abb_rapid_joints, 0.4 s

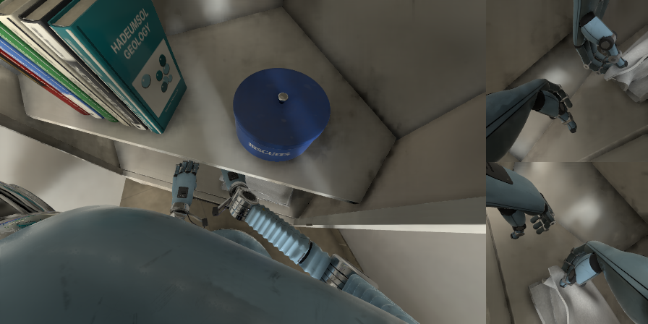R joints 38 16 -65 94 -24 -47 50, 429 154 283, 0 0 -100, 77 64 0, 17, tips 16 76 126, 24 108 127, 7 110 127, -11 111 123, -28 113 107. L joints -3 37 -41 96 -85 -65 120, 374 291 283, 33 27 -91, -88 -25 -39, 41, tips 16 -61 127, 25 -118 127, 7 -118 127, -11 -119 122, -28 -121 106. Torso joints 41. Camera 265 21 954, 34 13 -93, 37 -93 0
T_ROB_R: MoveAbsJ [37.7,16.4,-64.8,94.3,-23.5,-47.2,49.8], vmax, fine, tool0;
T_ROB_R: g_MoveTo 16.8;
T_ROB_R: Set_thumb [16.1,75.6,126.2];
T_ROB_R: Set_index [24.4,107.5,127.4];
T_ROB_R: Set_middle [6.6,110.3,127.4];
T_ROB_R: Set_ring [-11.0,110.6,122.8];
T_ROB_R: Set_little [-27.5,112.8,106.7];
T_ROB_L: MoveAbsJ [-3.0,36.8,-40.5,95.9,-85.0,-65.3,119.5], vmax, fine, tool0;
T_ROB_L: g_MoveTo 40.8;
T_ROB_L: Set_thumb [16.4,-61.0,127.2];
T_ROB_L: Set_index [24.7,-118.2,127.3];
T_ROB_L: Set_middle [6.7,-118.3,127.2];
T_ROB_L: Set_ring [-11.3,-118.5,122.4];
T_ROB_L: Set_little [-27.8,-121.4,105.9];
Set_torso [40.7];

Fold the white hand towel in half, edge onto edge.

T_ROB_R: g_MoveTo 41.6;
T_ROB_R: Set_thumb [15.3,57.7,128.4];
T_ROB_R: Set_index [25.0,116.7,127.5];
T_ROB_R: Set_middle [6.6,116.7,127.5];
T_ROB_R: Set_ring [-11.0,117.2,122.7];
T_ROB_R: Set_little [-27.8,120.0,105.7];
T_ROB_L: g_MoveTo 40.7;
T_ROB_L: Set_thumb [16.4,-59.7,127.0];
T_ROB_L: Set_index [24.7,-118.4,127.4];
T_ROB_L: Set_middle [6.7,-118.6,127.2];
T_ROB_L: Set_ring [-11.2,-118.7,122.4];
T_ROB_L: Set_little [-27.8,-121.6,105.9];
